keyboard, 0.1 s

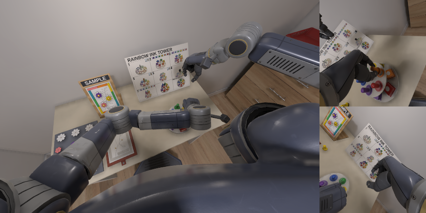R 140 369 375, 0 100 0, -65 0 76, 19, tips 15 23 125, 15 71 125, 7 43 74, -10 40 66, -21 39 60. L 167 519 262, 1 100 6, -18 6 -98, 2, tips 15 -36 124, 16 -61 126, 6 -45 63, -10 -42 56, -22 -41 51. Base. Head -15 60. Camera 661, 0 87 50, 100 0 0

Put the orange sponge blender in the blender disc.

R> x1 L> x2
